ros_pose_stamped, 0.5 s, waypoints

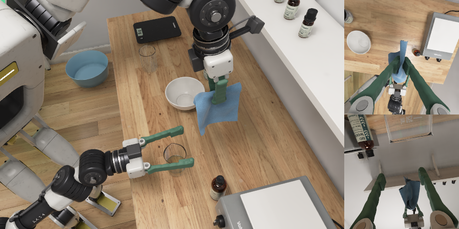R 587 205 178, 70 72 -2, -72 70 0, 90. L 640 281 346, 10 11 -99, 71 -70 -1, 3. Camera 792 -105 828, -36 48 -80, 85 53 -6
right_pose: {position: {x: 0.5871, y: 0.2054, z: 0.1782}, orientation: {x: -0.278, y: 0.660, z: 0.273, w: 0.643}}
right_gripper: {position: 0.0901}
left_pose: {position: {x: 0.6404, y: 0.2810, z: 0.3457}, orientation: {x: -0.920, y: -0.386, z: -0.067, w: 0.032}}
left_gripper: {position: 0.0029}

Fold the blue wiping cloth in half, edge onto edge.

right_pose: {position: {x: 0.5871, y: 0.2054, z: 0.1784}, orientation: {x: -0.279, y: 0.659, z: 0.272, w: 0.643}}
left_pose: {position: {x: 0.6403, y: 0.2809, z: 0.3458}, orientation: {x: -0.920, y: -0.386, z: -0.067, w: 0.032}}
left_gripper: {position: 0.0044}
